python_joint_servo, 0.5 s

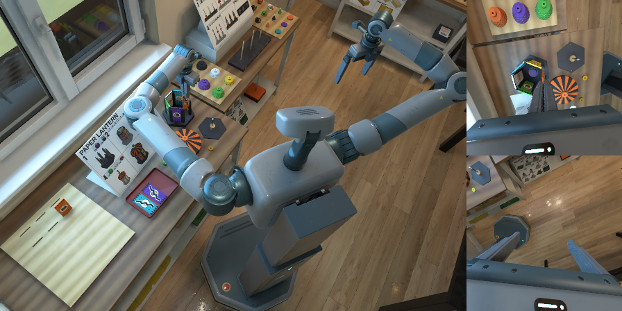R joints 13 112 12 120 -58 100 -148, 360 -484 475, 0 0 -100, 0 -100 0, 128. L joints 87 22 -87 76 -94 91 -3, 706 119 211, 0 0 -100, -84 -54 0, 3. Torso joints 735. Base. Camera -291 456 1490, 42 -28 -87, -41 -91 9
right.servo_j([0.227, 1.953, 0.212, 2.087, -1.016, 1.748, -2.578])
right.gripper.move(0.128)
left.servo_j([1.511, 0.390, -1.515, 1.334, -1.634, 1.592, -0.055])
left.gripper.move(0.003)
torso.move(0.735)
base.move(0.000, 0.000, 0.000)

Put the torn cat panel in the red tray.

right.servo_j([0.227, 1.954, 0.213, 2.088, -1.014, 1.747, -2.577])
left.servo_j([1.597, 0.486, -1.460, 1.489, -1.540, 1.694, 0.009])
left.gripper.move(0.000)
